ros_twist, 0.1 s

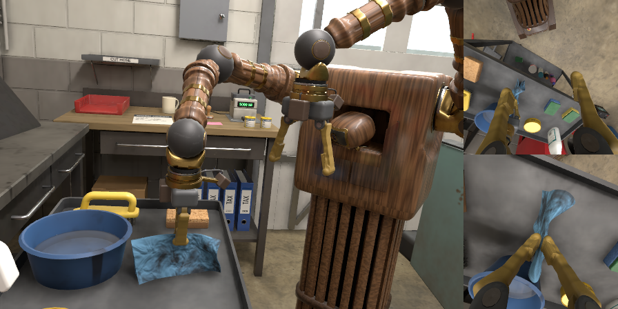R 574 -179 907, -6 -7 -100, 65 75 -9, 2. L 430 -6 1079, 0 0 -100, 0 100 0, 100. Camera 1073 293 1265, -78 -57 -25, -60 80 8

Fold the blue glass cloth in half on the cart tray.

right_twist: {linear: {x: 0.000, y: 0.000, z: 0.000}, angular: {x: 0.00, y: 0.00, z: 0.00}}
right_gripper: {position: 0.005}
left_twist: {linear: {x: 0.000, y: 0.000, z: 0.000}, angular: {x: 0.00, y: 0.00, z: 0.00}}
left_gripper: {position: 0.100}
